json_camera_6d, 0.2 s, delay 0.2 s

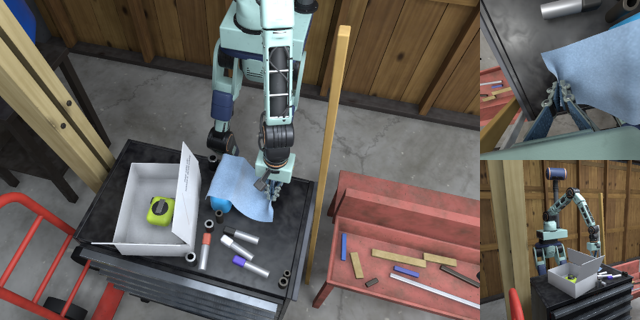R 95 101 1081, 2 57 82, -96 -21 17, 2. Camera 984, -1 -57 -82
{"arm": {"position": [0.095, 0.101, 1.081], "rotation": [-0.269, 0.792, -0.549, -0.963, -0.207, 0.174], "gripper": 0.002}}

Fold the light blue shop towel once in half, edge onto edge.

{"arm": {"position": [0.093, 0.057, 1.012], "rotation": [-0.270, 0.790, -0.550, -0.957, -0.160, 0.241], "gripper": 0.000}}
